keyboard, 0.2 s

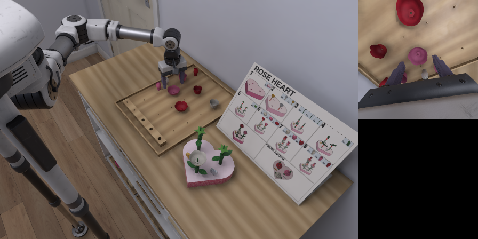R -29 790 886, 0 100 0, -92 0 -39, 72. Base. Camera 858, 0 76 65, 100 0 0

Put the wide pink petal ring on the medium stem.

> d1 f21 s3 j1
